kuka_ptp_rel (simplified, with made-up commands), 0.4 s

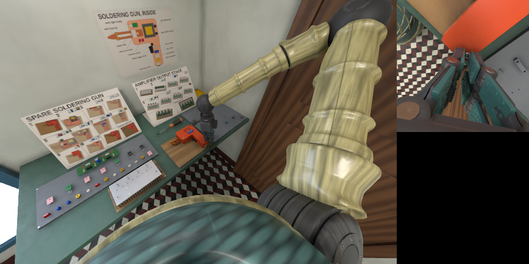R joints 137 48 24 129 -78 -60 -167, 538 -314 873, -10 -10 -99, 71 -71 0, 8. Torso joints 606. Base. Head -27 47. Camera 122 -37 1454, 61 -30 -73, -45 -89 0

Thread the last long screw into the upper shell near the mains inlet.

PTP_REL {A1 0.62, A2 -0.59, A3 -1.19, A4 -0.44, A5 3.49, A6 1.88, A7 16.93}
GRIP(0.0)
